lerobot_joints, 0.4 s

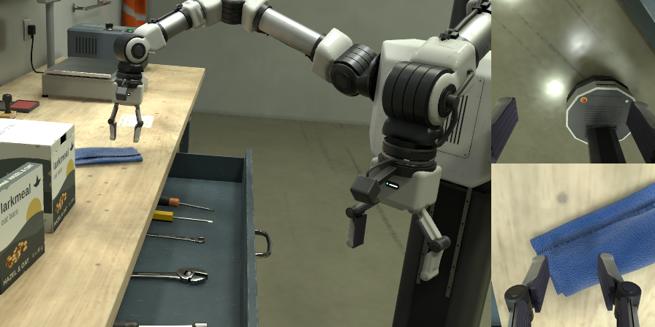R joints 152 64 85 -60 -60 -54, 479 -638 221, 8 2 -100, 74 -67 4, 46. L joints 128 0 65 0 -63 0, 680 247 308, 0 0 -100, 0 -100 0, 96. Torso joints 668. Camera 1315 579 650, -69 -65 -31, -70 71 8
{"right_j1.pos": 152.0, "right_j2.pos": 64.1, "right_j3.pos": 84.6, "right_j4.pos": -59.9, "right_j5.pos": -60.0, "right_j6.pos": -54.4, "right_grip.pos": 48, "left_j1.pos": 128.4, "left_j2.pos": 0.1, "left_j3.pos": 65.3, "left_j4.pos": 0.0, "left_j5.pos": -63.0, "left_j6.pos": -0.1, "left_grip.pos": 100, "t1.pos": 668.4}

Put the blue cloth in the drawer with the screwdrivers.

{"right_j1.pos": 156.3, "right_j2.pos": 67.8, "right_j3.pos": 87.0, "right_j4.pos": -66.4, "right_j5.pos": -66.4, "right_j6.pos": -68.0, "right_grip.pos": 48, "left_j1.pos": 128.4, "left_j2.pos": 0.1, "left_j3.pos": 65.3, "left_j4.pos": 0.0, "left_j5.pos": -63.0, "left_j6.pos": -0.1, "left_grip.pos": 100, "t1.pos": 668.4}
